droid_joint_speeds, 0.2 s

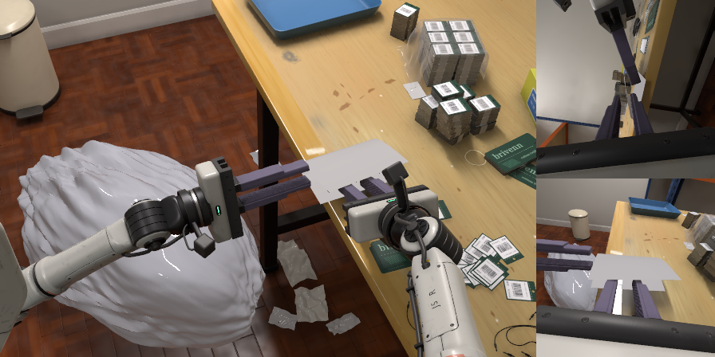R joints -53 130 42 83 -16 25 -56, 679 -242 17, 66 57 -49, 65 -76 0, 28. L joints 49 0 -45 87 -164 31 -53, 647 -159 32, 73 -68 0, -21 -22 -95, 20. Torso joints 20. Camera 27 -380 775, 60 27 -75, 41 -91 0

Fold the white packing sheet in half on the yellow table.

[0.00, 0.00, 0.00, 0.00, 0.00, 0.00, 0.00, 0.78, 0.30, -0.31, -0.05, -0.75, 0.06, -0.32, -0.06, 0.84, 0.000]
